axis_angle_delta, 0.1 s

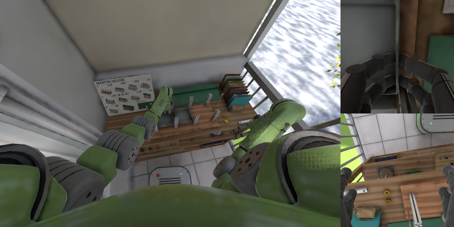R 295 -441 263, 0 0 -100, 0 100 0, 126, tips 18 -74 147, 18 74 147, -18 74 147, -18 -74 147. L 598 1 50, 5 1 -100, 99 11 5, 0, tips 18 6 146, 18 -7 146, -18 -6 146, -18 6 145. Base. Camera 101 -5 870, 50 -2 -86, -5 -100 0

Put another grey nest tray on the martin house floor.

right position: -0.1 0.0 0.0; rotation: -0.68 -0.73 0.05 0.1
left position: -0.1 0.0 -0.6; rotation: -0.20 -0.97 -0.16 0.2; gripper: 0.0; thumb: 0.0 -2.1 -1.2; index: 0.0 3.3 -2.3; middle: 0.0 3.2 -2.1; ring: 0.0 -3.1 -2.0
